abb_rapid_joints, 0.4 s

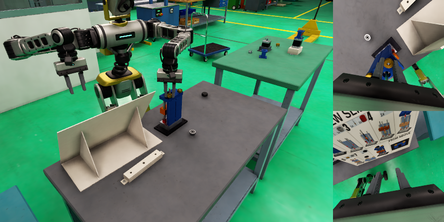R joints 106 81 -87 116 -84 99 -145, 377 -366 293, 14 0 -99, 0 -100 0, 40. L joints 92 5 -90 62 -88 92 -167, 521 1 214, -1 0 -100, -69 -73 0, 24. Torso joints 428. Base. Camera 1233 -534 703, -68 49 -55, 59 81 0
T_ROB_R: MoveAbsJ [105.9,81.3,-87.5,115.8,-84.3,98.7,-145.3], vmax, fine, tool0;
T_ROB_R: g_MoveTo 39.6;
T_ROB_L: MoveAbsJ [92.4,5.4,-89.8,62.0,-87.8,91.9,-166.7], vmax, fine, tool0;
T_ROB_L: g_MoveTo 23.8;
Set_torso [427.5];
Set_base [0.0,0.0,0.0];

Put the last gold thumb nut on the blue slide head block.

T_ROB_L: MoveAbsJ [92.6,5.3,-89.7,61.8,-87.6,92.0,-157.9], vmax, fine, tool0;
T_ROB_L: g_MoveTo 38.8;
Set_base [0.0,-0.1,0.0];
